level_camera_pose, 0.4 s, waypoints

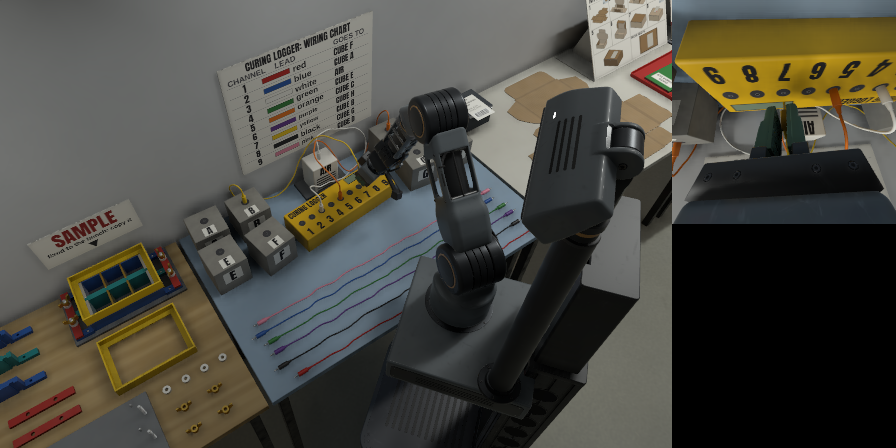R 36 1131 1066, -38 87 32, -64 1 -77, 11. Base. Camera 1242, -3 78 62, 100 4 0
R509783516462587532436501423011 B500500500

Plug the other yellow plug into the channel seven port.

R509783516462587532436501423000 B501500500
